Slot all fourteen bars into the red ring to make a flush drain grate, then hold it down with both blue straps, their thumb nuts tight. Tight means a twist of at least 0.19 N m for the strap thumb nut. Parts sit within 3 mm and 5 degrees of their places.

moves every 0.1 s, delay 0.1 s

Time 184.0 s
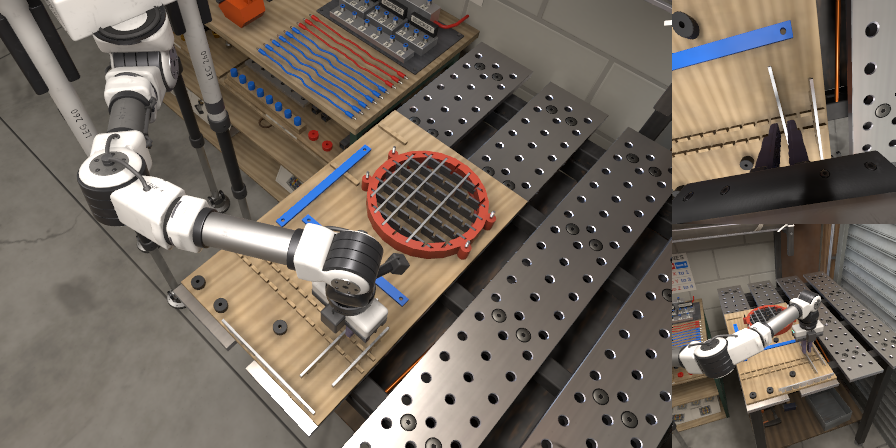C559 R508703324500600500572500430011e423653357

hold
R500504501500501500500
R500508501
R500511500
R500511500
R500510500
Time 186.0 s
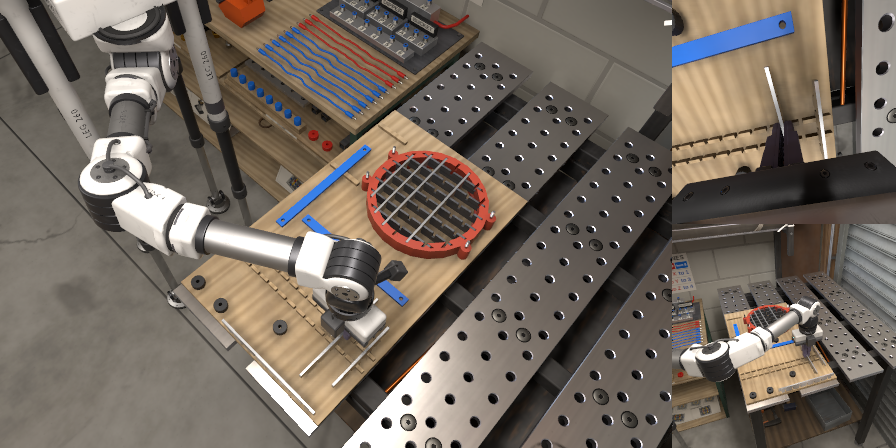C559 R508708324500600500571500430003e423655356

R504463504
R508458510
R519465521
R529477532500499500500
R535490539500498500500
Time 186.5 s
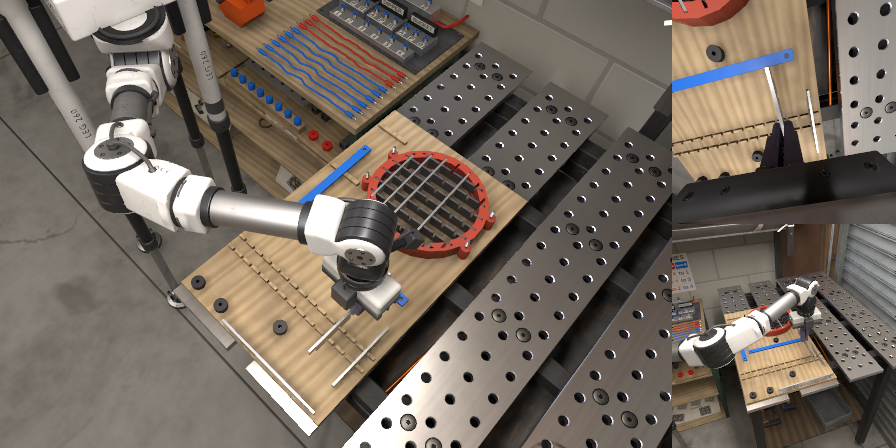C559 R515691333500600500571500430003e430647360

R537496540
R537499541500499500500
R536499541500499500500
R536500541500498500500
R537500540
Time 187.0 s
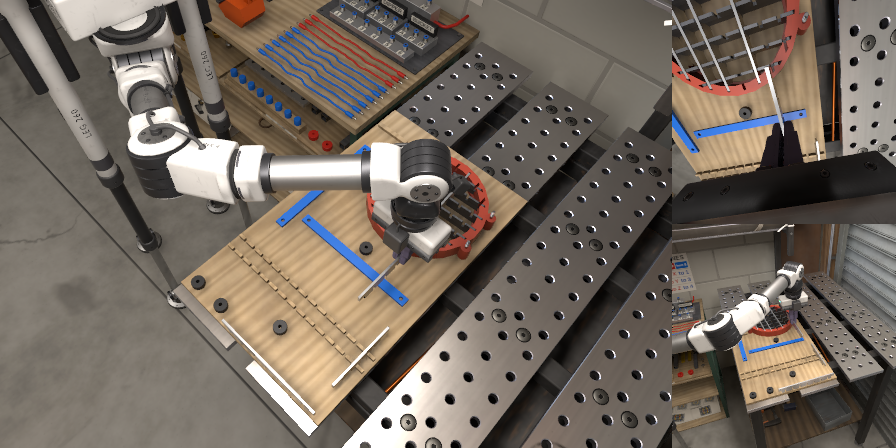C559 R534690354500600500573500432003e445646365

R537500540
R537500540500499499500
R536501541
R535504540500498500500
R532512535
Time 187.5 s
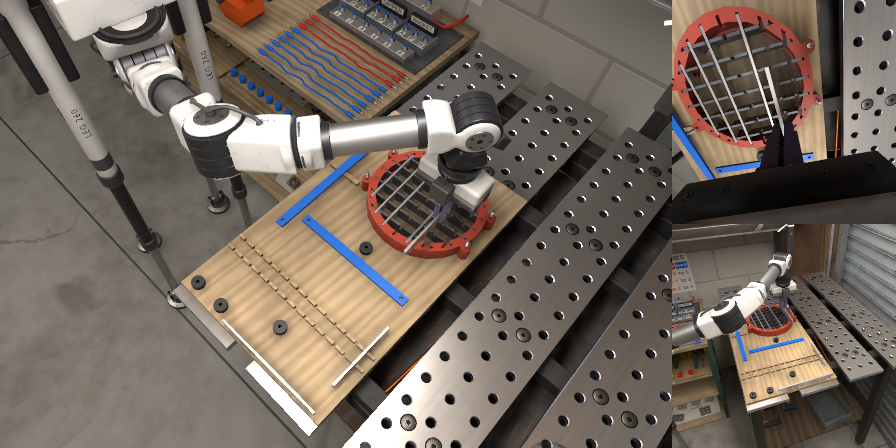C559 R553691376500600500575500434003e463647376

R526520528
R515521516
R505518506
R500511500
R500504500
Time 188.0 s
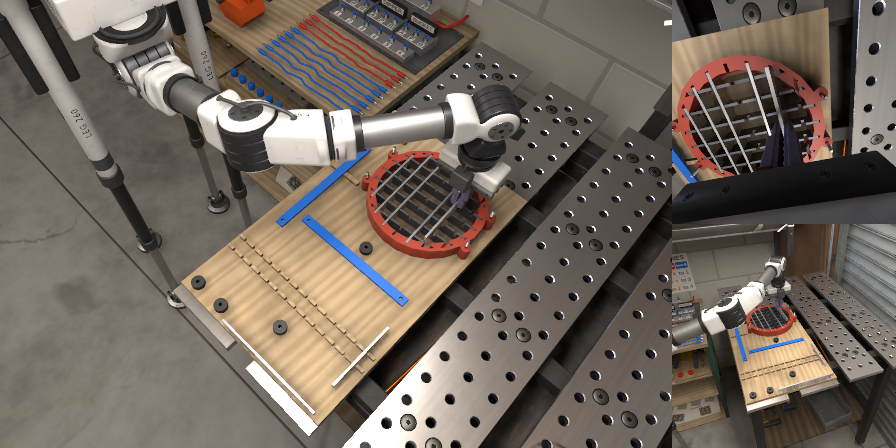C559 R560700384500600500575500434003e470651380

hold
hold
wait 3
R499501500
R498503500
R499507500
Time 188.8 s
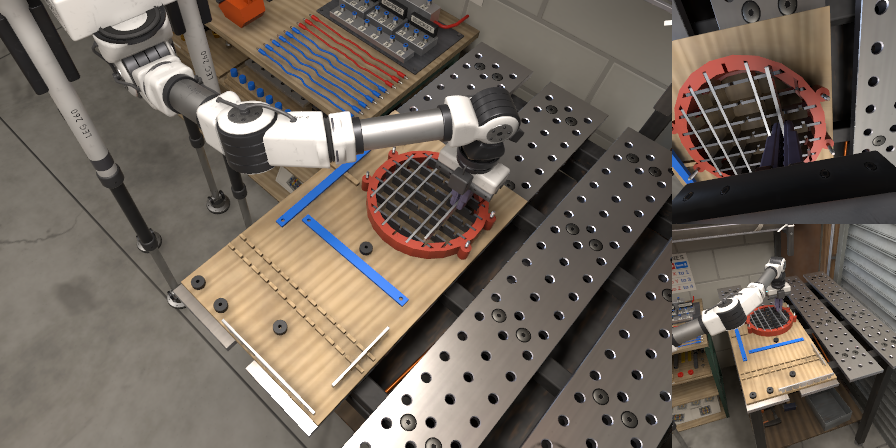C559 R560701384500600500575500434003e469652379

R500510500
R500510500
R500509500
R501505500
R501502499
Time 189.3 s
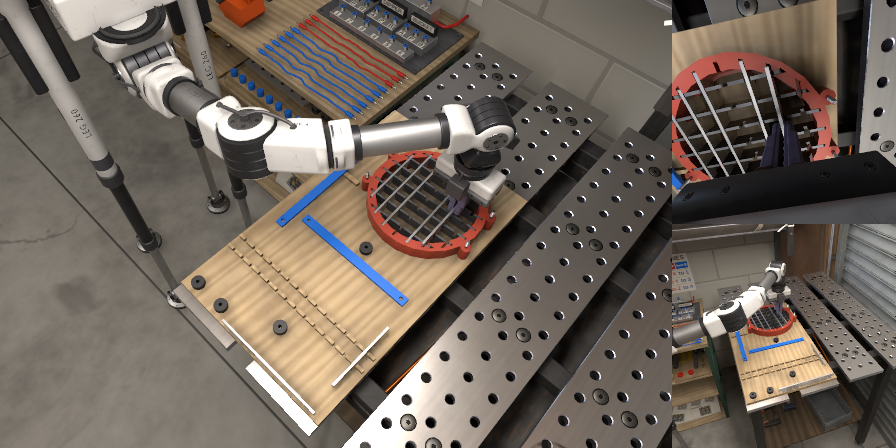C559 R560705384500600500575500434003e469653379

R502503499
hold
R500503500
R498501500
R499502501
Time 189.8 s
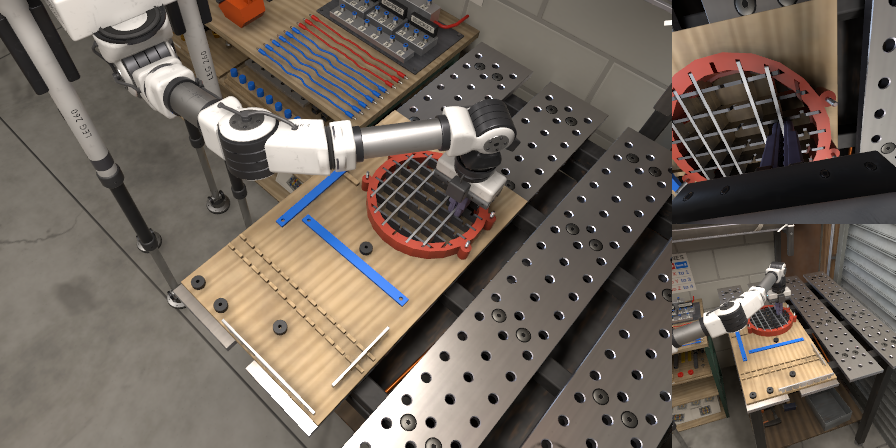C559 R560706384500600500575500434003e469654378

R500504500
R500505500
R500504500
R500502500
hold
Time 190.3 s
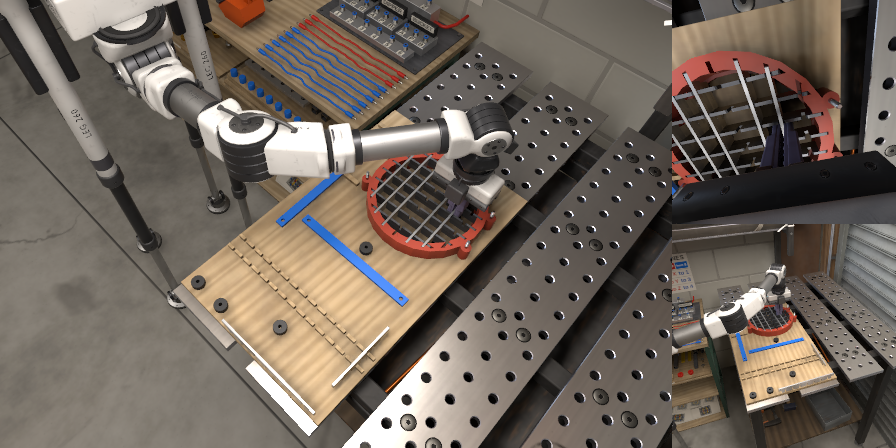C559 R560708384500600500575500434003e469655378

hold
R500501500500500500510
R500501500500500500508
hold
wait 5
R500490500
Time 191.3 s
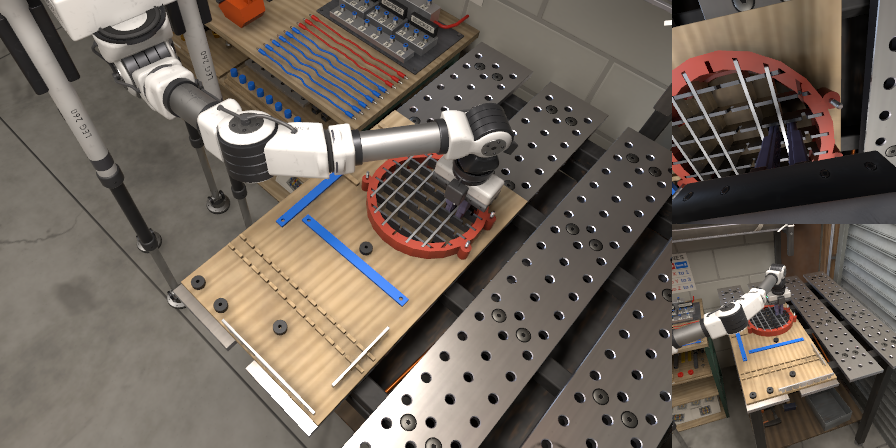C559 R560708384500600500575500434011e469655378

R499478498
R493468489
R485467478
R477475466500501500500
R472487459
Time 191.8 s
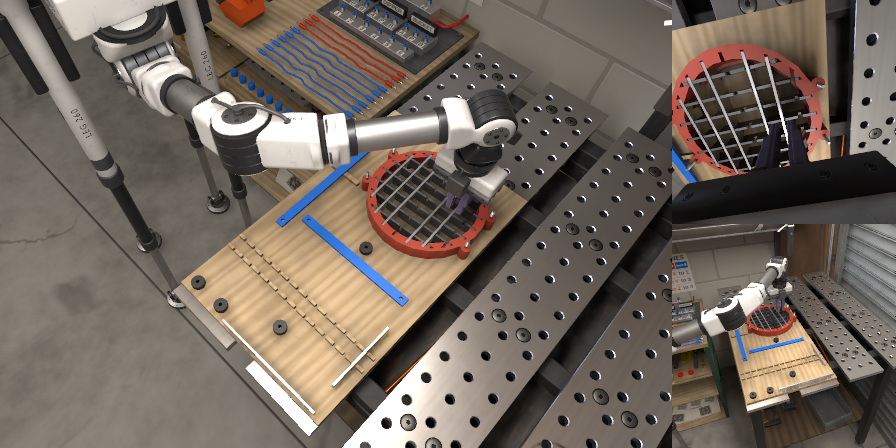C559 R556695377500600500575500434011e464649376

R469496455500501500500
R469500455
R469500454500501500500
R469500455500501501500
R469500455500502501500
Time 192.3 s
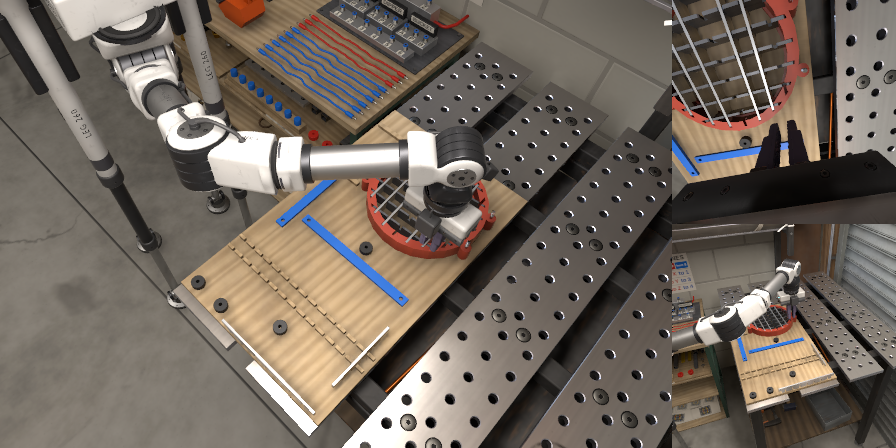C559 R540693354501600500574500433011e450648367

R470501455
R470501454500501500500
R470501455500501500500
R469501455
R470504456
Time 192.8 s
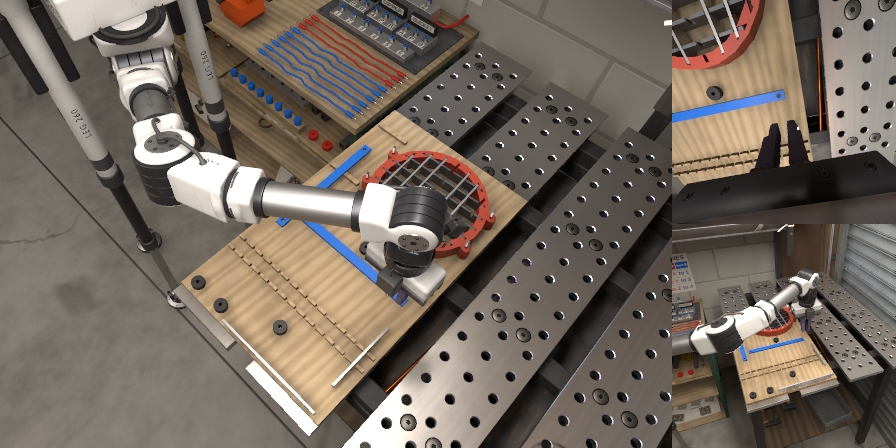C559 R525694330500600501572500431011e440650362

R473512460500501500500
R478520468
R487523481
R495519492
R500511499
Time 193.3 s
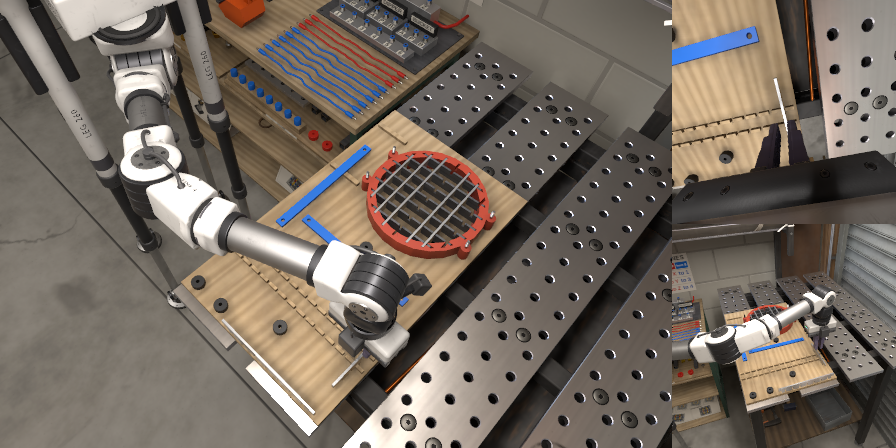C559 R514702313500600501572500430011e436655360

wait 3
R500500500
hold
hold
R499503500500501500500
R499506500
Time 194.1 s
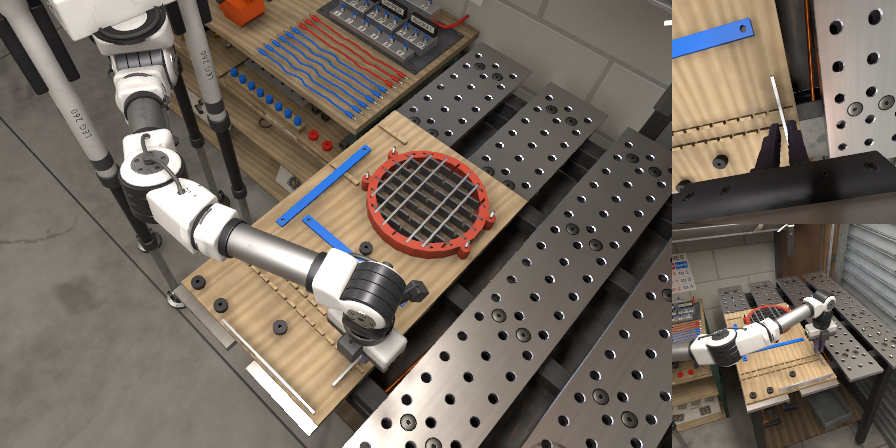C559 R514704313500600500572500430011e436655359

R499508500
R500509500
R500507500
R500505500
hold
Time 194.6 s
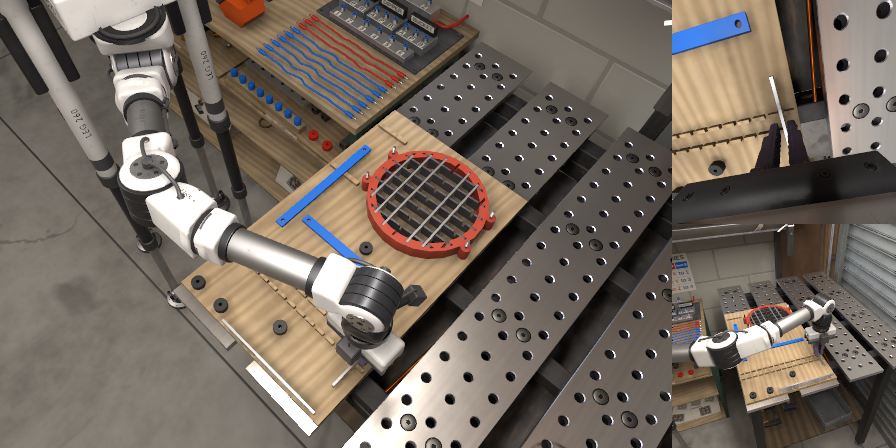C559 R514707313500600500571500430011e435657359

R500501500
hold
hold
R500500500500500500489
hold
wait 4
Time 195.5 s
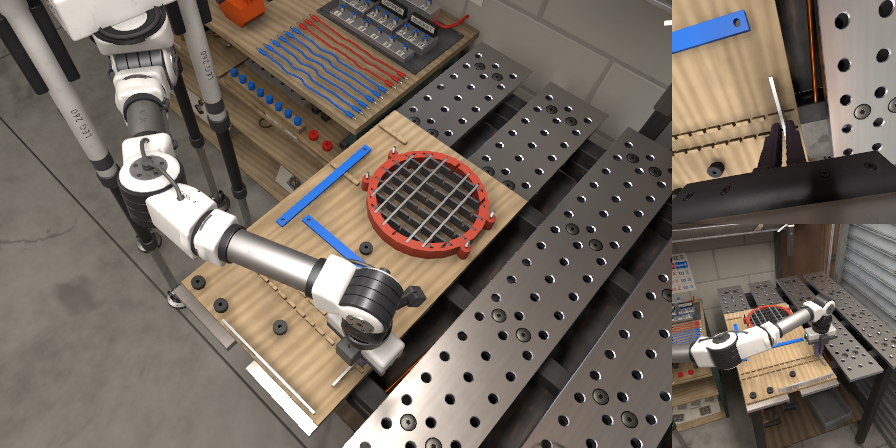C559 R514708313500600500571500430003e435657359

hold
hold
R500490501
R500477501
R503463505
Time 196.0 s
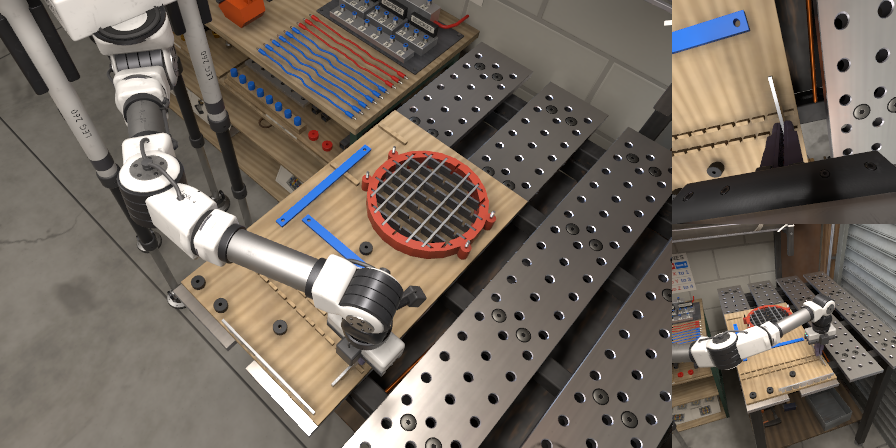C559 R514705313500600500571500430003e436655359

R508457511
R519464523
R528477534
R533490541499499500500
R534497542500498500500
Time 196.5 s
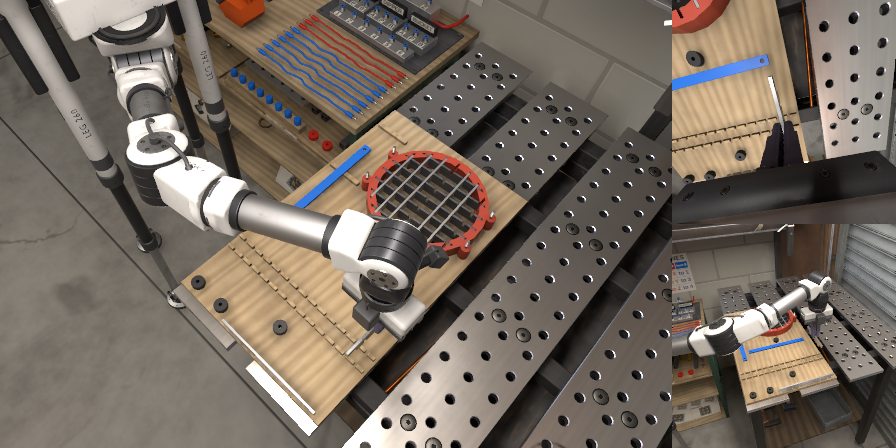C559 R523689325500600500571500430003e443647364

R534499542500498500500
R535500543
R535500543500499500500
R535499543
R534499543500498500500
